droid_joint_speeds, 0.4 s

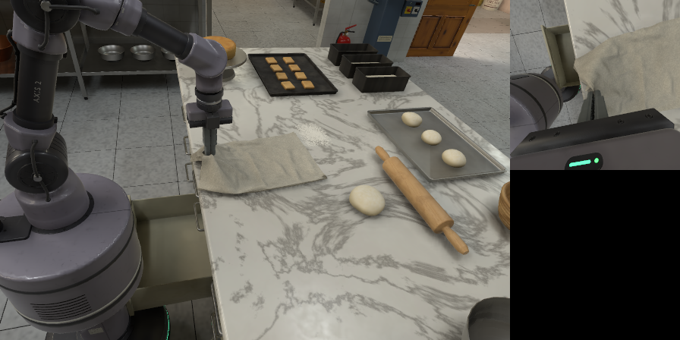R joints 79 12 110 -18 67 -102, 105 -392 959, 0 -1 -100, 8 -100 1, 3. Torso joints 28. Camera -628 -283 1533, 72 -24 -65, -25 -97 9

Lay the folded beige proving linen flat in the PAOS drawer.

[0.00, -0.03, -0.05, -0.03, 0.10, -0.04, 1.00, 0.000]
